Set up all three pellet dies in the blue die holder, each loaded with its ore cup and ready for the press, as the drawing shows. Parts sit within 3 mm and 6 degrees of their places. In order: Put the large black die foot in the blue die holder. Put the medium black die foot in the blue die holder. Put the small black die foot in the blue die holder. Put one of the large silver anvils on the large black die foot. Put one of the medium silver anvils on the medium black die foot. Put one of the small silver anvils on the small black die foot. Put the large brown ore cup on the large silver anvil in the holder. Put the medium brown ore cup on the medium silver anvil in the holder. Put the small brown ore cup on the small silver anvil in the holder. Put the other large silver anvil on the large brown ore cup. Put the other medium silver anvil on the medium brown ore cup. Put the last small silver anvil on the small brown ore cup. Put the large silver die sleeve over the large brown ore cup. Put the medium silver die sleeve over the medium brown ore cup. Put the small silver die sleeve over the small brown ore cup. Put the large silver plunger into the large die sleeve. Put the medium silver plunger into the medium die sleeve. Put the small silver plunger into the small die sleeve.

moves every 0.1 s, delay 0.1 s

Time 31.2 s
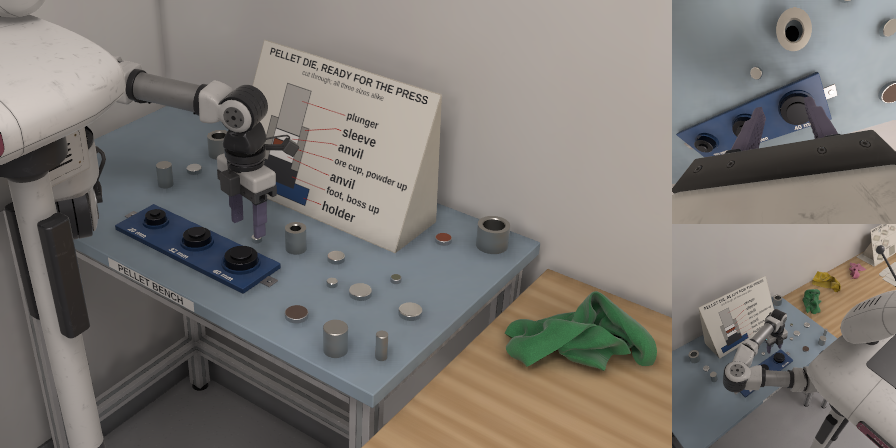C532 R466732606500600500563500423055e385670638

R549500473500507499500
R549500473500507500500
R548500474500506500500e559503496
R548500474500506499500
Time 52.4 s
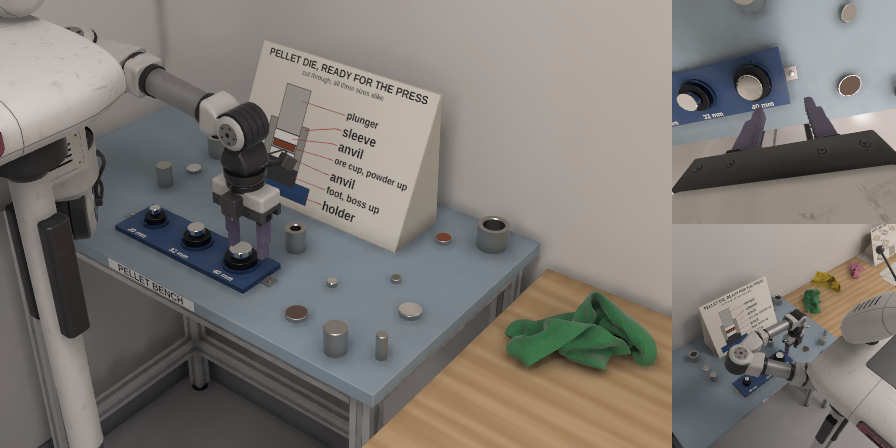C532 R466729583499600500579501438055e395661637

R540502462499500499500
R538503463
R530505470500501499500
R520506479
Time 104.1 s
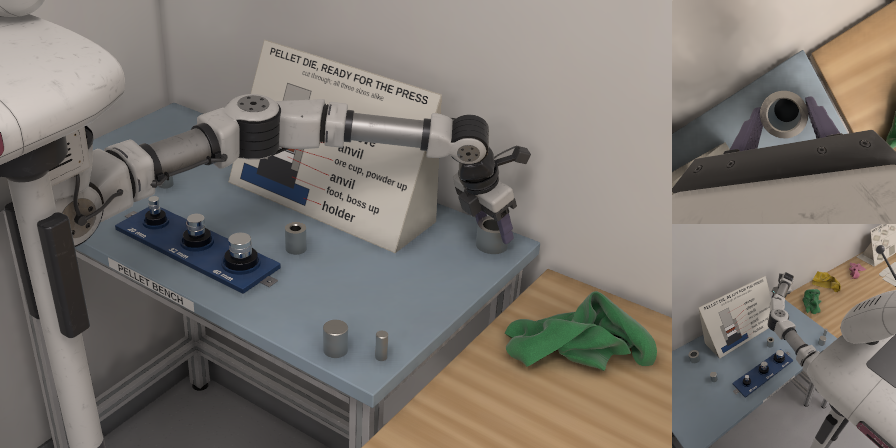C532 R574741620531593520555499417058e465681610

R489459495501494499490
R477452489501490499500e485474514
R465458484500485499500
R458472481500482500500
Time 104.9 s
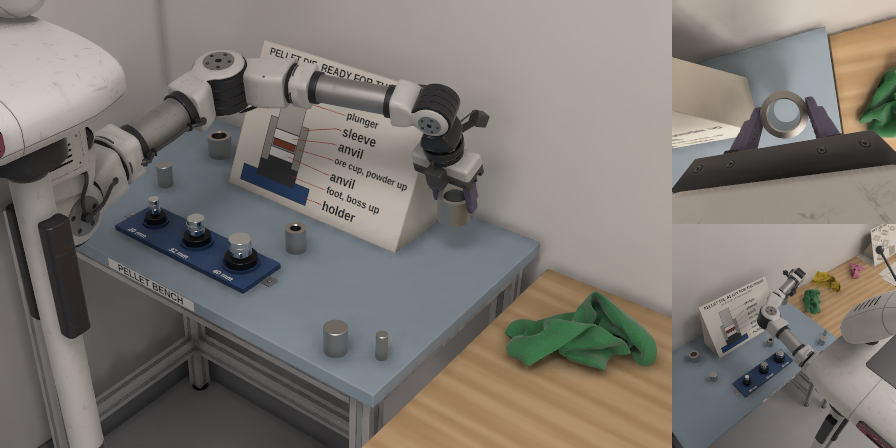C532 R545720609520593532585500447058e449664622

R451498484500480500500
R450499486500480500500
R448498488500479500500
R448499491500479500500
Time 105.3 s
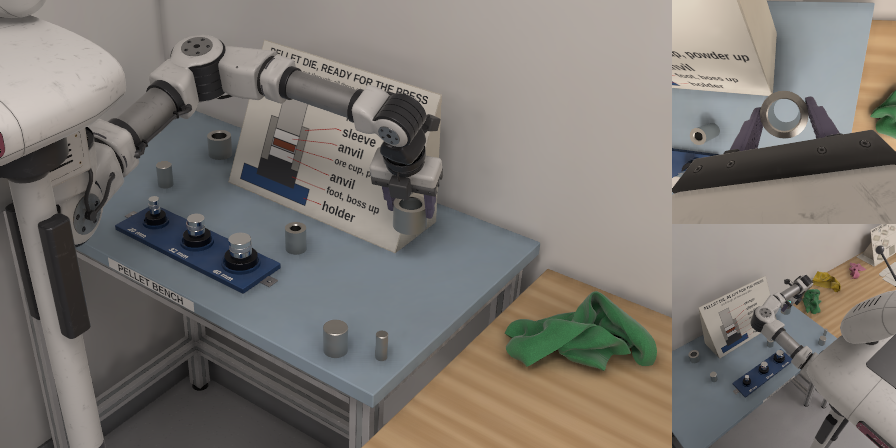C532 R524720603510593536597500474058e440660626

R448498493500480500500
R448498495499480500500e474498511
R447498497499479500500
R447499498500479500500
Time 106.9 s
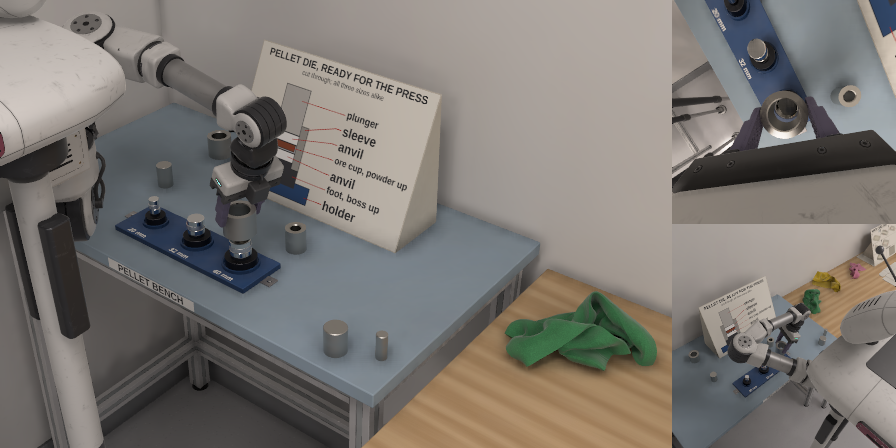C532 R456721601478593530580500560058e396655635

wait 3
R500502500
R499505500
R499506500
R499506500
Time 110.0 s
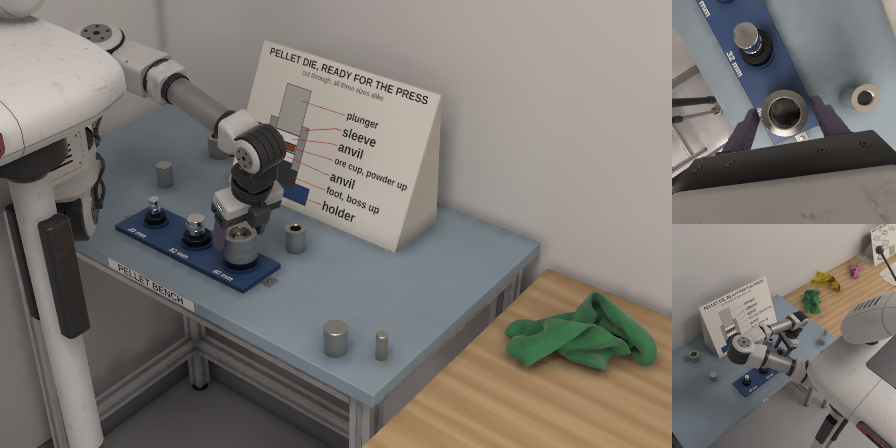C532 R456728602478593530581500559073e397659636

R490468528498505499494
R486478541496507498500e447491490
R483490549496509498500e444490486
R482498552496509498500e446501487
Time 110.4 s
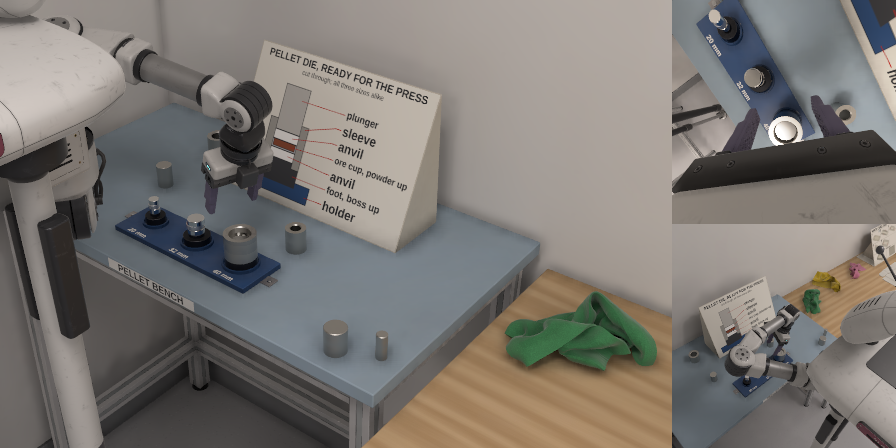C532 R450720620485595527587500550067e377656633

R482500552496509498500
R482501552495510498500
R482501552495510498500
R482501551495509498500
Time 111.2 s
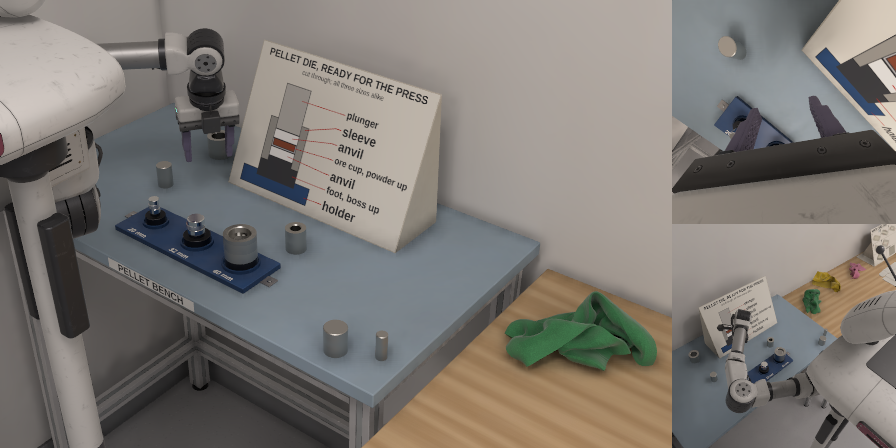C532 R437721663497599515597500524067e354666626

R486500552495510499500
R489500552495510499500
R492501552495509500500
R498503552495509500500
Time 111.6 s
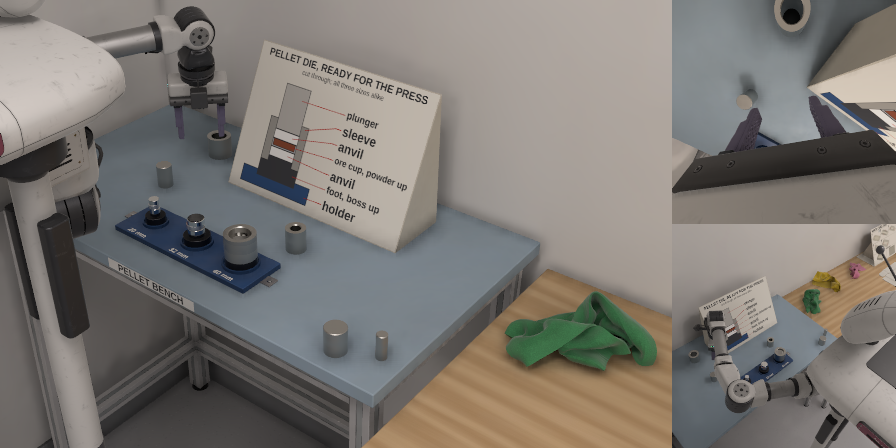C532 R432721686499600507599500511067e358669629

R503506551495510500500
R509513549496509500500
R512520543496508500500
R511524529498506500500
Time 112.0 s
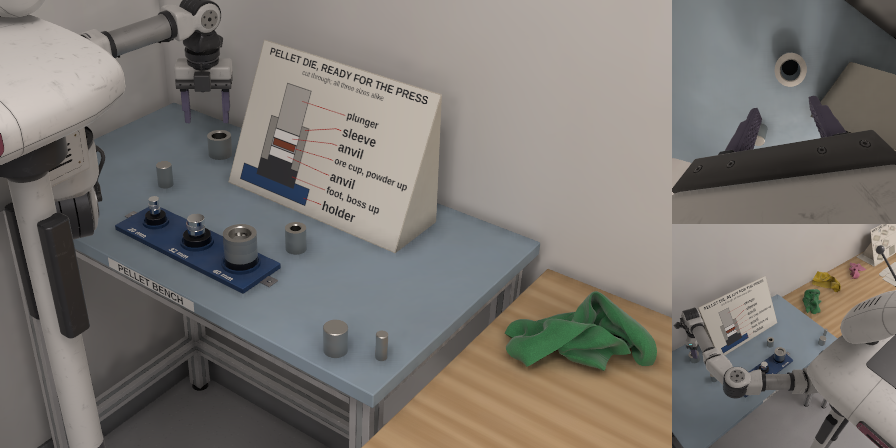C532 R435726703501600501600499499067e375674636

R507523515499503501500
R503515506
hold
hold
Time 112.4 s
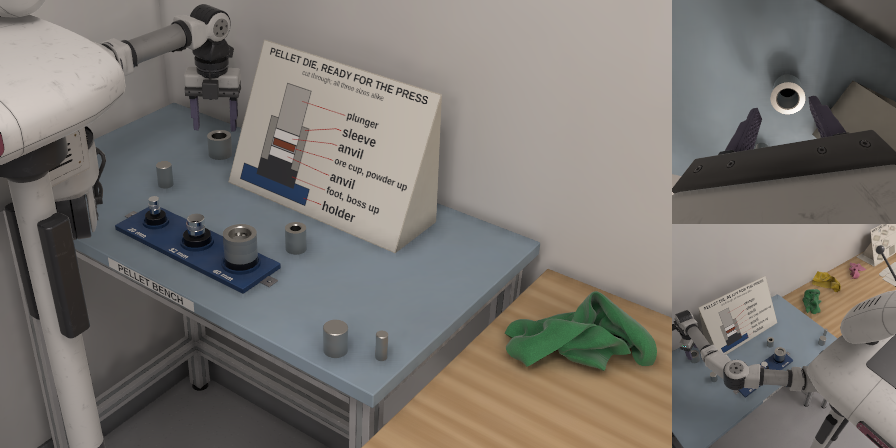C532 R437732708500600499600500497067e381677638

hold
hold
R504511501
R507522502
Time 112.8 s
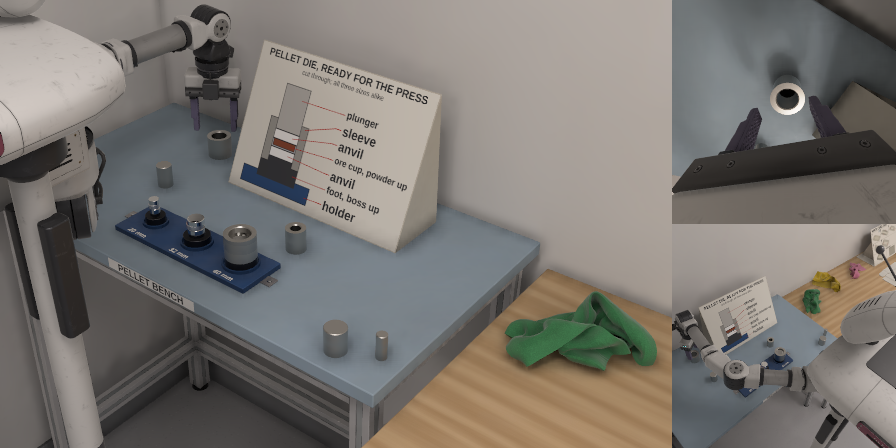C532 R438735708500600500600500497067e381677638

R506523502500501500500
R502515501
R500508500
R500505500500500500477
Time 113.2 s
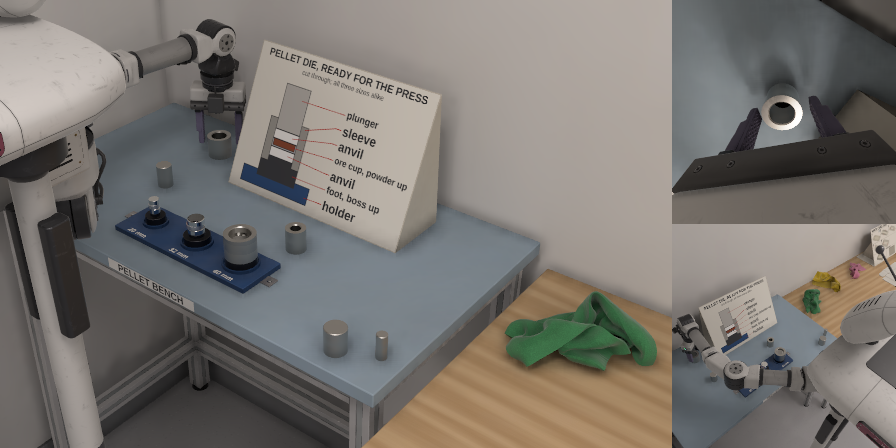C532 R439741708500600500600500496067e383681638

R500503500
R500503500
hold
hold
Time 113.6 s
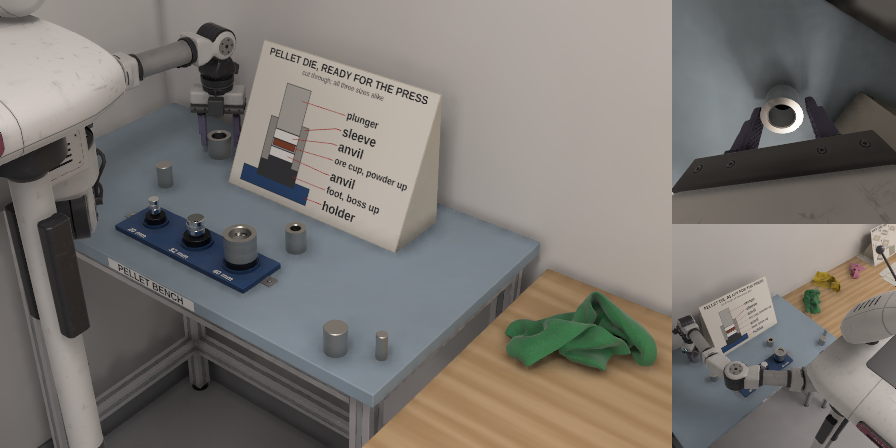C532 R439742708500600500600500496050e383682638

hold
R500489499500500500490
R499476497500500500490
R496461489500502500490
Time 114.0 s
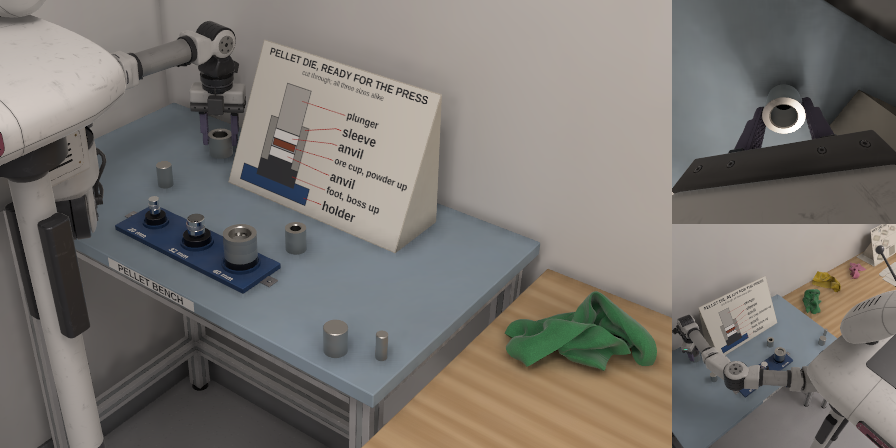C532 R439738708500600500600500496050e382680638

R493454479500504500500
R490460466500507500500e465485489
R488471455500509500500e458491486
R489484448500510500500e459494485
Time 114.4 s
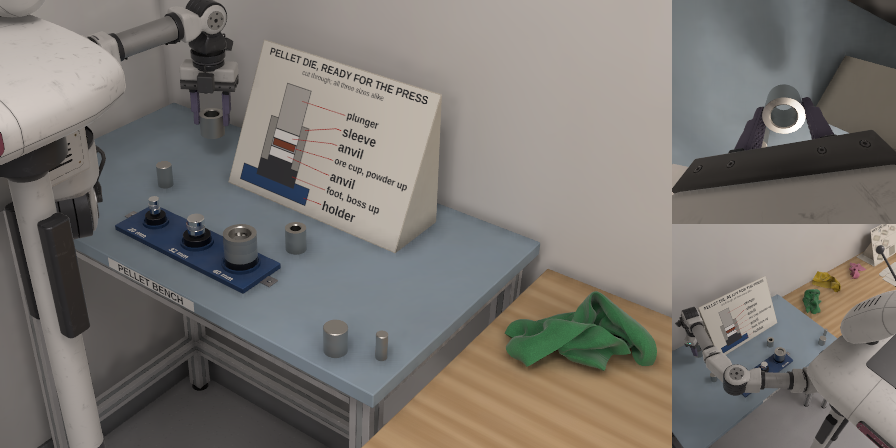C532 R435723695500600501599500487050e369673634

R493491445499511500500e462494483
R497496444499511500500
R500497444499511500500
R502498443499511499500
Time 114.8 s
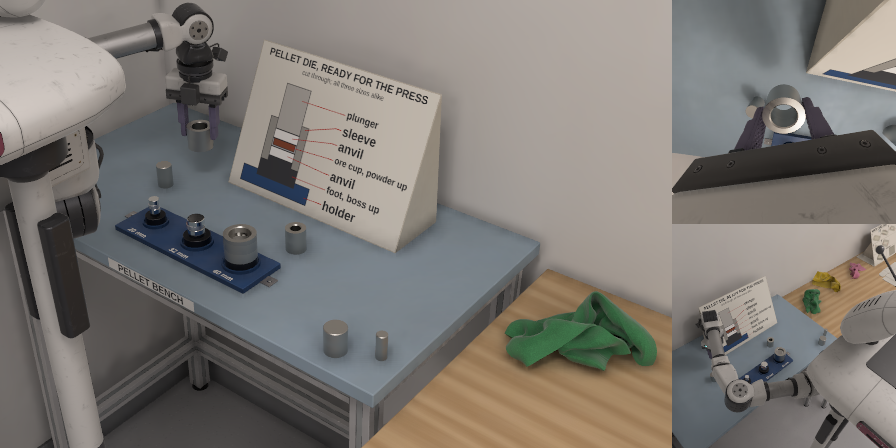C532 R433721668500600500595500469050e355671628

R503499443499512499500
R504499443499512500500
R505499443499511500500
R506499443500511500500
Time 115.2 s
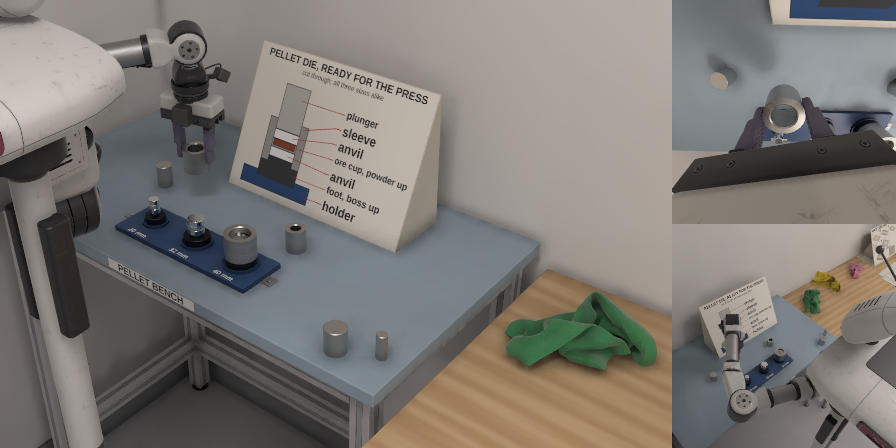C532 R434721645500600500589500454050e348671623

R506498443500511500500
R506498443499511500500
R505499445499511500500
R504501457499509500500
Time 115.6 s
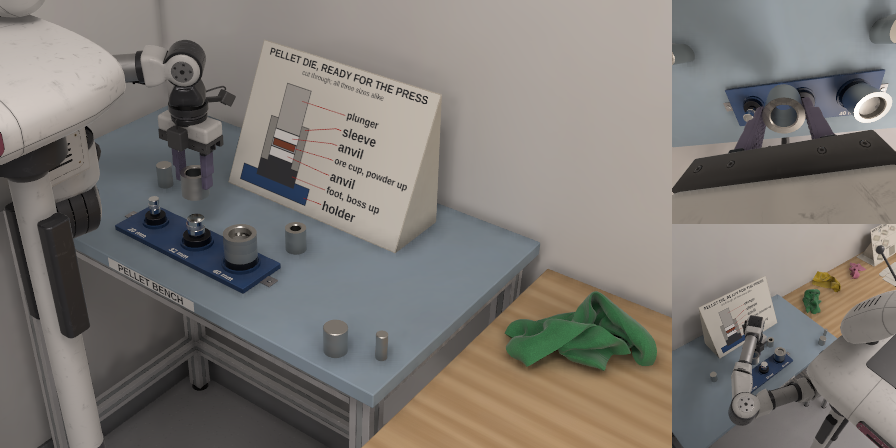C532 R436721624500600500582500442050e346671622

R503503471499506500500
R502502486
R501500495
R501499499
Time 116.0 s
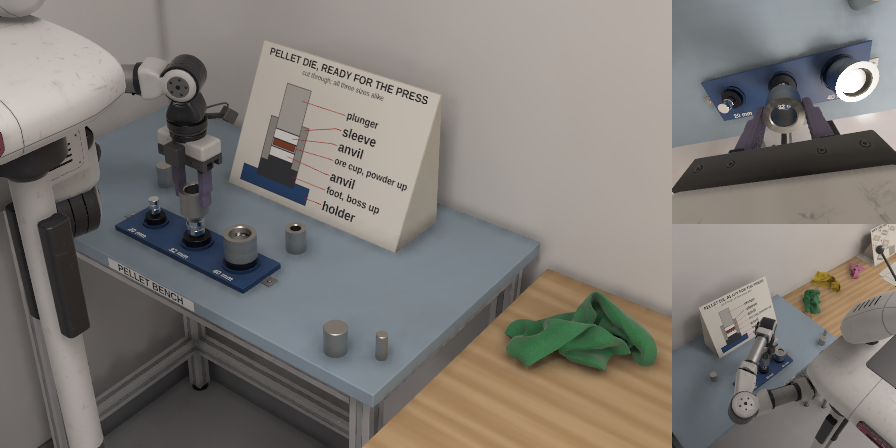C532 R436722617500600500579500438050e347671623

hold
hold
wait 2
R499502501
R498506501
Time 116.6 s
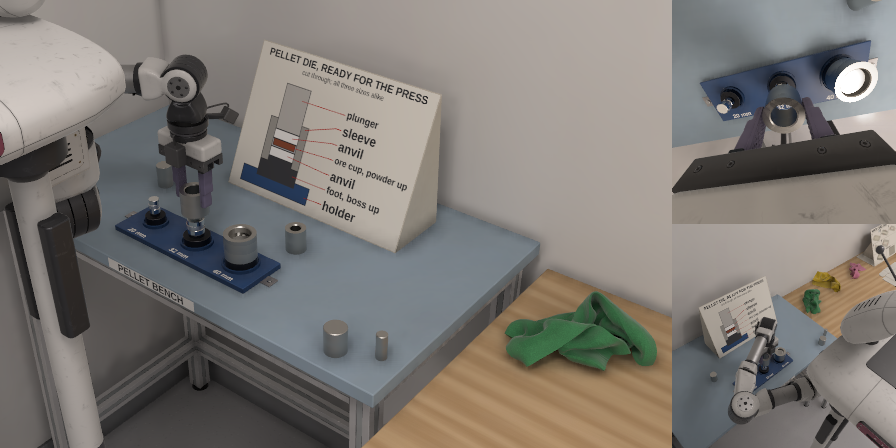C532 R436722617500600499579500438050e347671623

R498507501
R499506501
R500507500
R500508500
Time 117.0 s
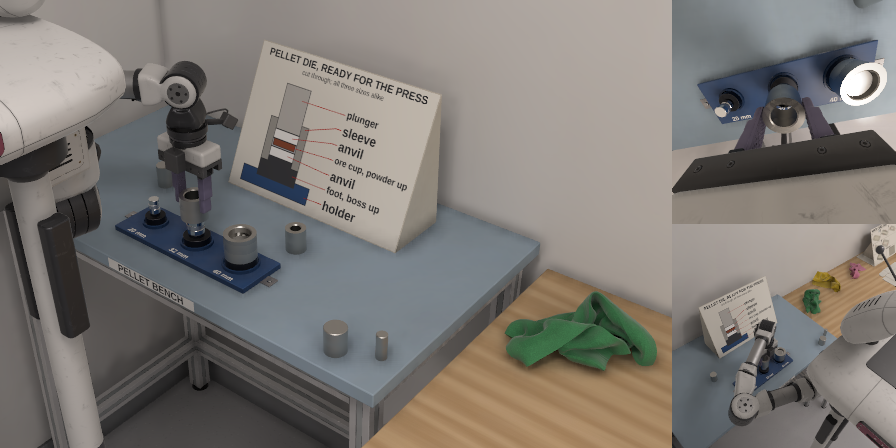C532 R436727617500600499579500438050e346673623

R500509500
R500510500
R500511499
R500511499
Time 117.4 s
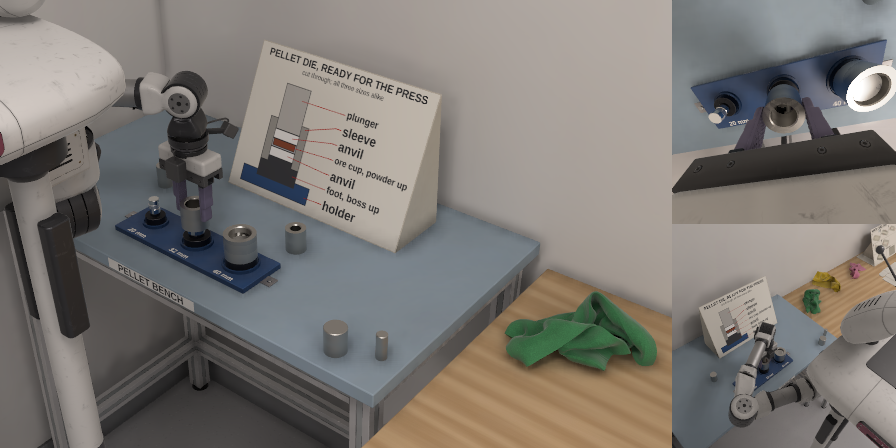C532 R436731617500600499579500438050e346675623

R500509499
R500507500
R500505500
R500503500
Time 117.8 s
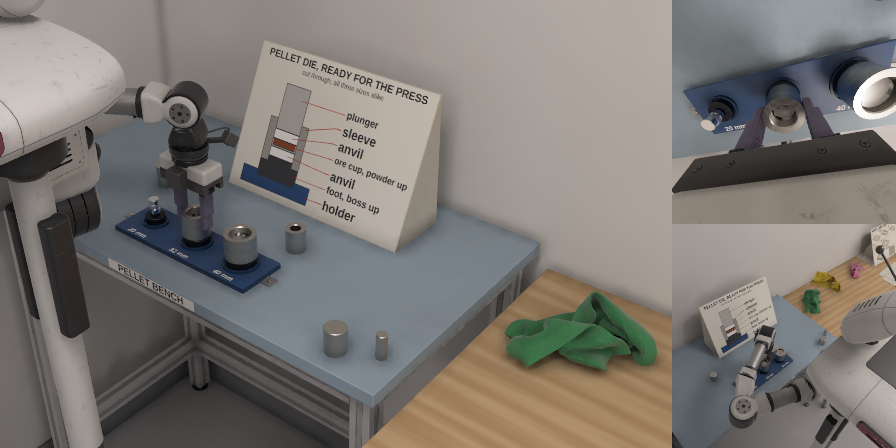C532 R436734617500600499579500438050e346677623

R500501499
R500501499501500500500
hold
hold
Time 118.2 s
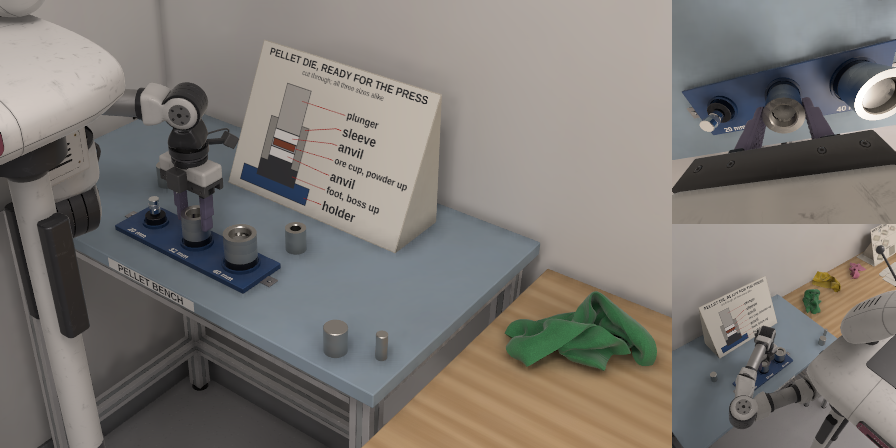C532 R436734617500600500579500438050e346677623

R500502500500500500515
hold
hold
hold
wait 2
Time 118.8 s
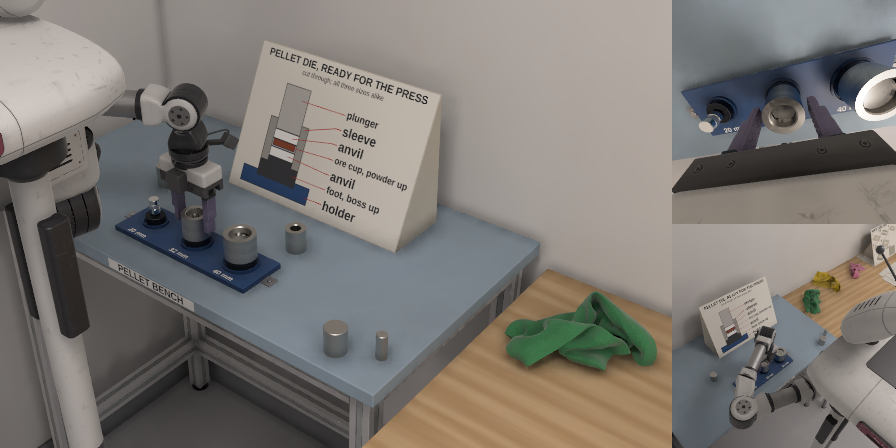C532 R436735617500600500579500438065e346677623

R500500500
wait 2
R500488500
R502474500
R507459500
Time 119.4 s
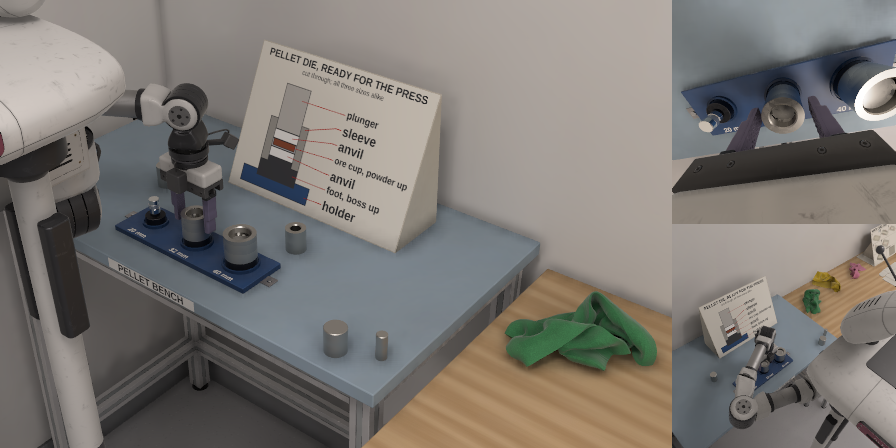C532 R436732617500600500579500438065e346675623

R514452499500500500490
R528457499
R542470499
R553485499
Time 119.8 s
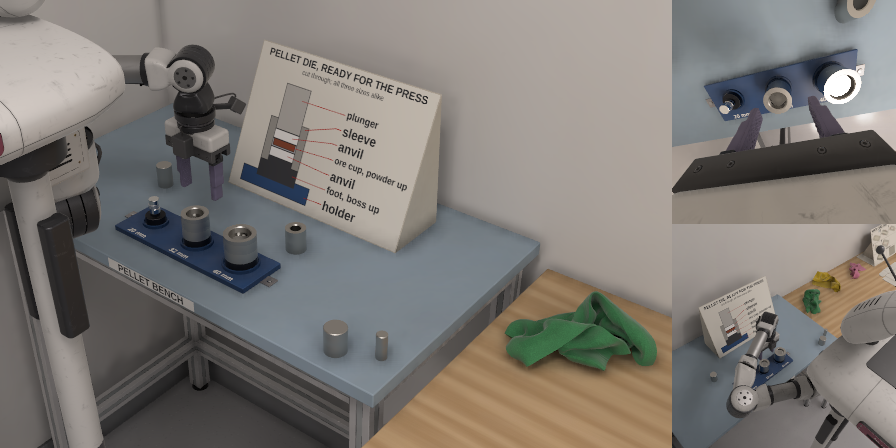C532 R447713617500600500579500438059e358664628

R557498498
R557509498
R555518499
R547530500
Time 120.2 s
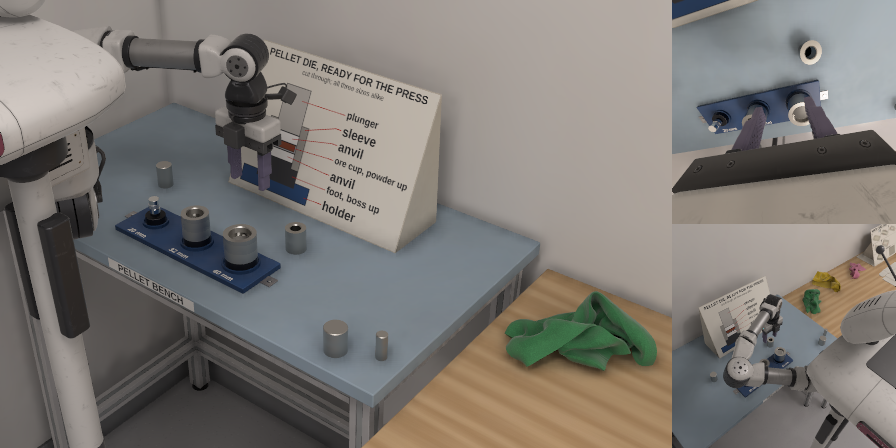C532 R470715616499600500579500438055e383662636

R536540500
R521539500
R510532500
R503518500
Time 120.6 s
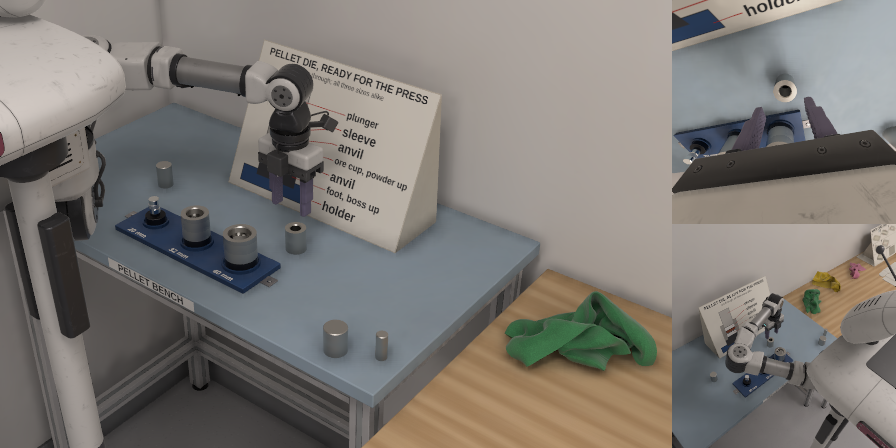C532 R481730616500600500579500438055e394669638

R500507500
hold
hold
hold
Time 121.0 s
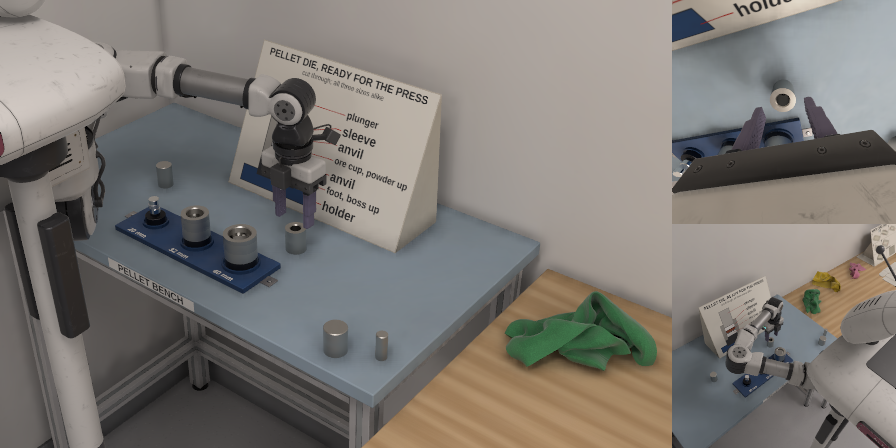C532 R481732616500600500579500438055e394670639

R500512501
R500523501
R500523501
R500516501
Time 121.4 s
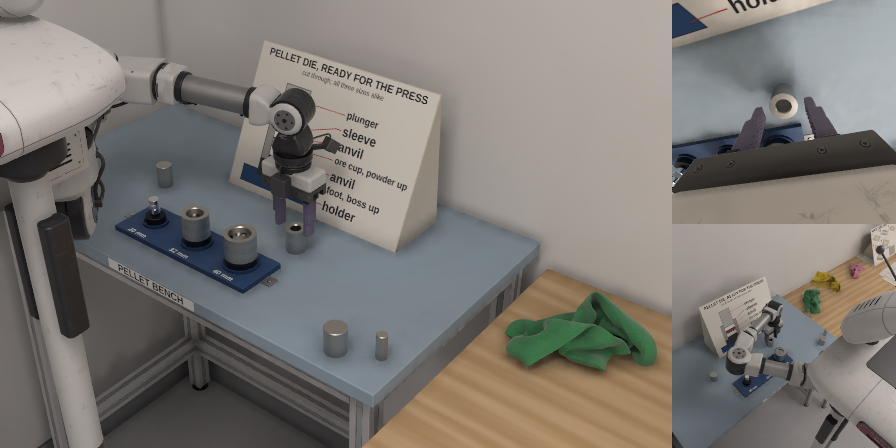C532 R481739616500600500579500438055e394673639

R500509500
R500506500500500500477
R500504500
hold
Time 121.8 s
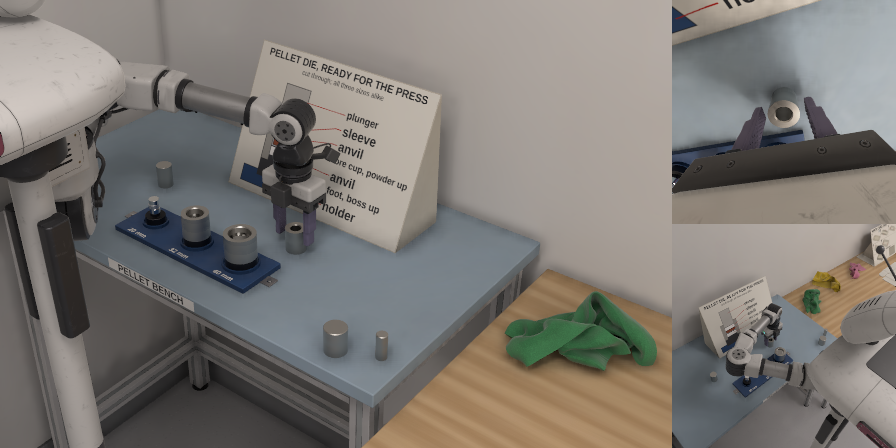C532 R481742616500600500579500438051e394675639

hold
hold
hold
R499489500500500500490
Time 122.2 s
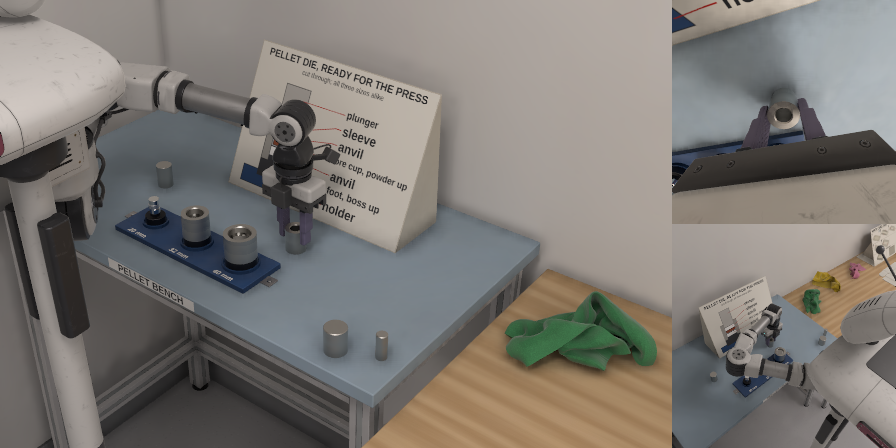C532 R481742616500600500579500438038e394675639

R498476500500500500490
R491460502500500500490
R481452505
R467456509
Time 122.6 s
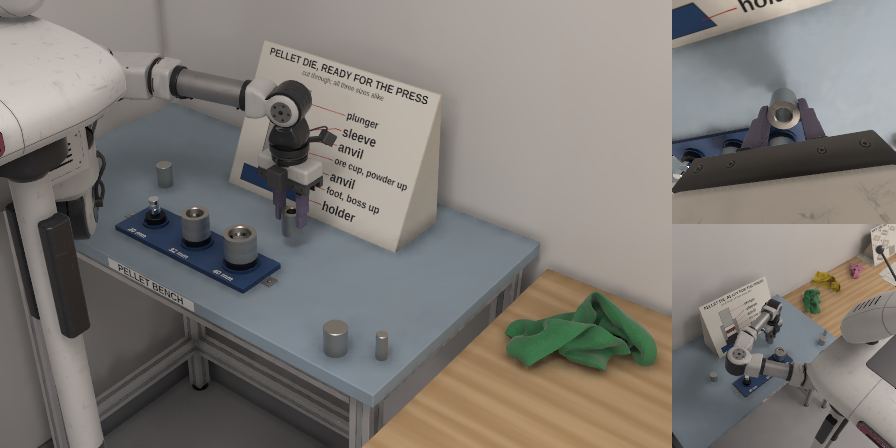C532 R475725618500600500579500438038e389668638

R456467511
R449480514
R445490515
R443496515
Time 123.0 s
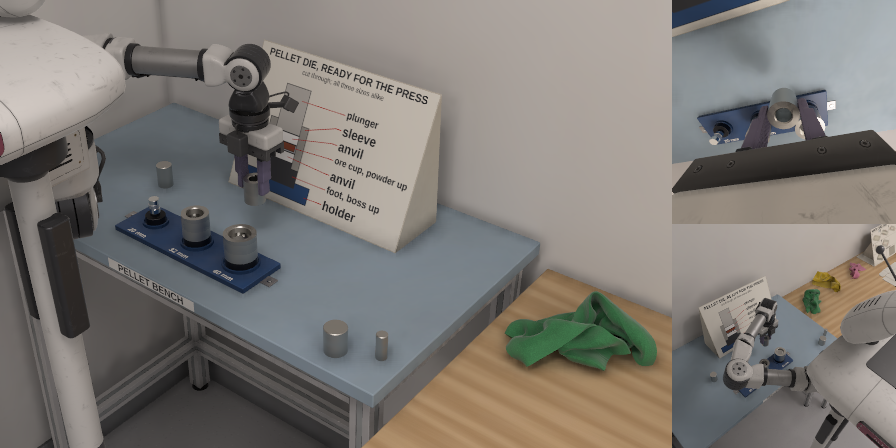C532 R457718623501600500579500438038e367665632

R443498515
R444499515
R443500515
R443502514
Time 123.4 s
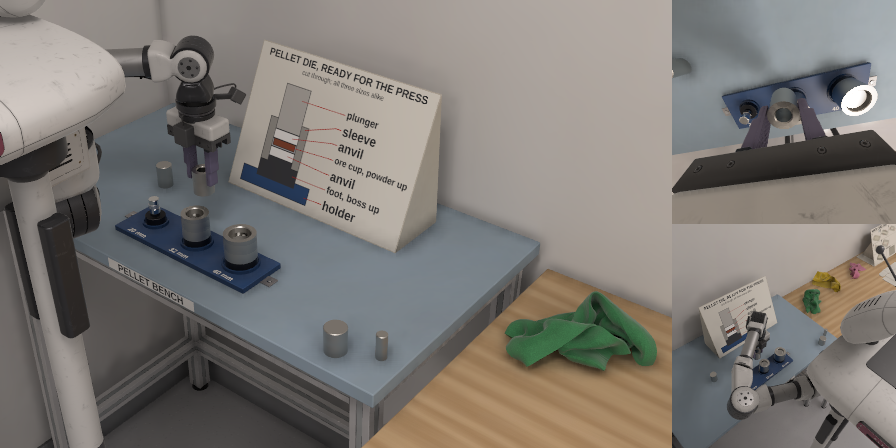C532 R430718630501600500579499438038e344668620

R446503514
R459507511
R473510507500500501500
R488508503
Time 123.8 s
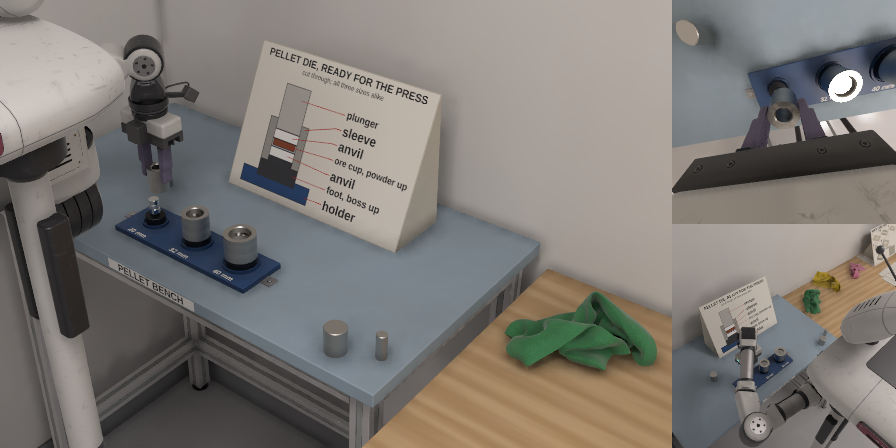C532 R416721634501600500579500438038e330673608

hold
R500499500
hold
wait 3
R499503500
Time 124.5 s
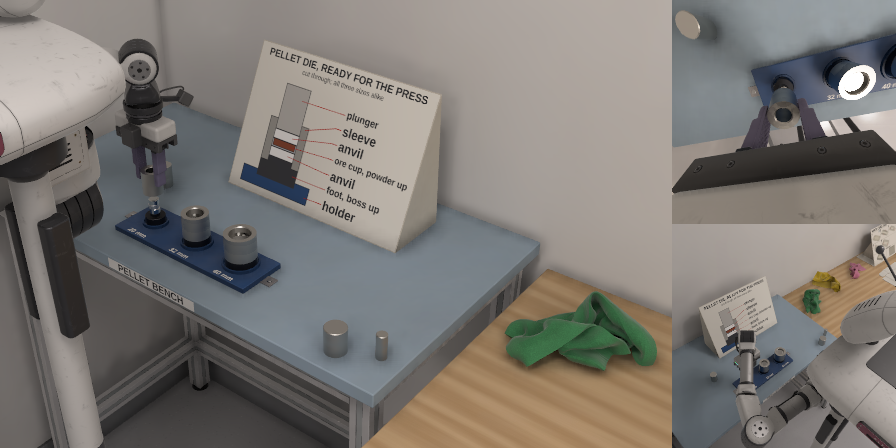C532 R415722634500600500579500438038e330674608

R499506500
R499507500
R499506500
R500507499
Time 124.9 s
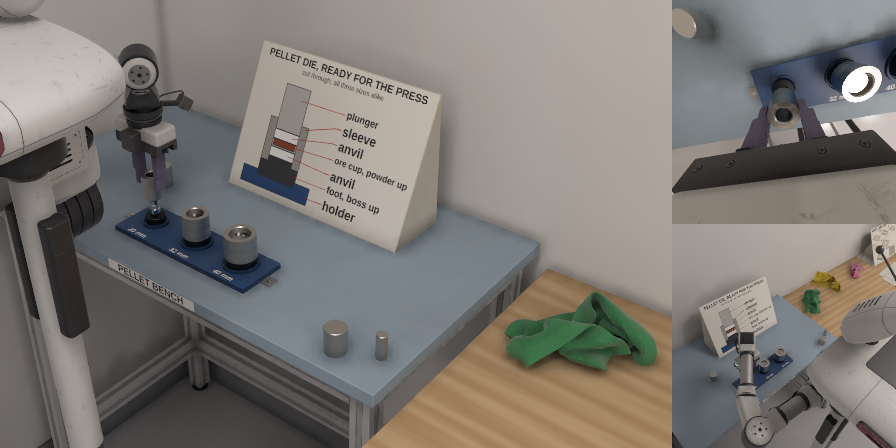C532 R415725634500600500579500438038e329675607

R500509499
R500510500
R500510500
R500511500
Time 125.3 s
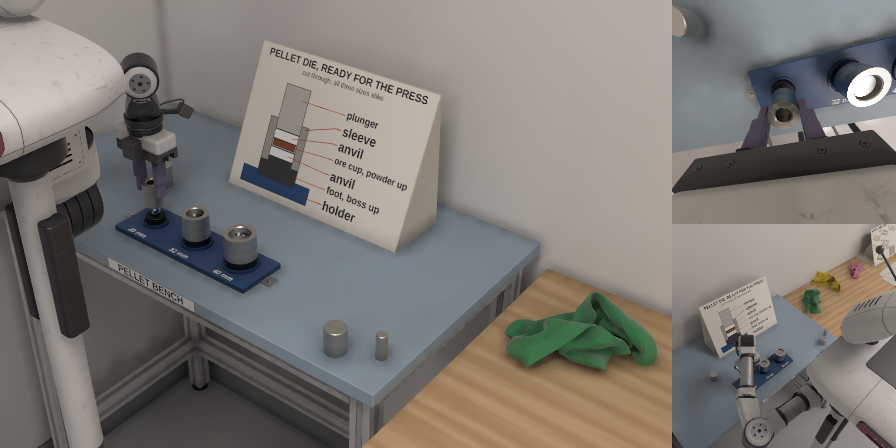C532 R415729634500600500579500438038e329678607

R500511500
R500509500
R500507500
R500505500
